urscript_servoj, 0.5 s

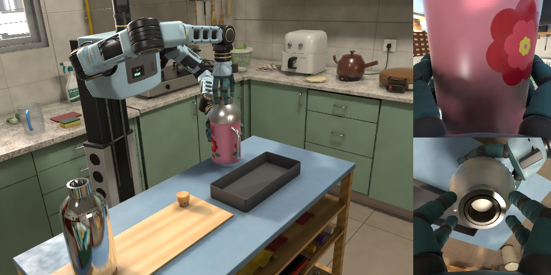R joints 110 10 -102 87 -69 83 155, 444 29 260, 0 0 -100, -15 99 0, 63, tips 18 -39 131, 19 40 131, -19 41 131, -19 -43 132. L joints 23 54 -68 122 -34 -19 -12, 443 31 123, 67 -69 -26, 72 70 0, 106, tips 19 61 131, 19 -62 132, -19 -65 130, -19 63 131. Torso joints 792. Base. Camera 968 -1138 627, -43 82 -38, 90 44 -5
servoj([1.9254, 0.1700, -1.7865, 1.5155, -1.2126, 1.4456, 2.7076]) # right
rq_move(111) # right
set_thumb([0.018, -0.039, 0.131]) # right
set_index([0.019, 0.040, 0.131]) # right
set_middle([-0.019, 0.041, 0.131]) # right
set_ring([-0.019, -0.043, 0.132]) # right
servoj([0.3986, 0.9444, -1.1921, 2.1306, -0.5914, -0.3375, -0.2018]) # left
rq_move(13) # left
set_thumb([0.019, 0.061, 0.131]) # left
set_index([0.019, -0.062, 0.132]) # left
set_middle([-0.019, -0.065, 0.130]) # left
set_ring([-0.019, 0.063, 0.131]) # left
set_torso([0.792])
set_base([0.000, 0.000, 0.0000])

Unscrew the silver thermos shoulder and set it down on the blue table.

servoj([1.9213, 0.1715, -1.7901, 1.5205, -1.2170, 1.4387, 2.7106]) # right
rq_move(186) # right
set_thumb([0.018, -0.017, 0.128]) # right
set_index([0.019, 0.013, 0.126]) # right
set_middle([-0.019, 0.013, 0.126]) # right
set_ring([-0.019, -0.013, 0.126]) # right
servoj([0.3974, 0.9453, -1.1907, 2.1307, -0.5903, -0.3359, -0.1988]) # left
rq_move(46) # left
set_thumb([0.019, 0.031, 0.134]) # left
set_index([0.019, -0.021, 0.134]) # left
set_middle([-0.019, -0.020, 0.134]) # left
set_ring([-0.019, 0.018, 0.133]) # left
